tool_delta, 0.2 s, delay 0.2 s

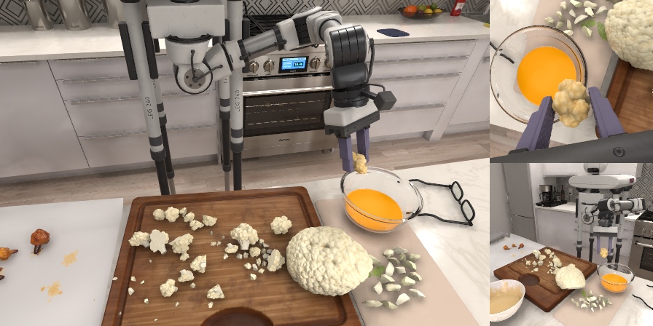R 237 372 482, 22 93 -30, -80 0 -60, 41. Camera 1451, 1 62 78, 100 -2 0

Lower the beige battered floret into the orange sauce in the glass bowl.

R518448534502501498495
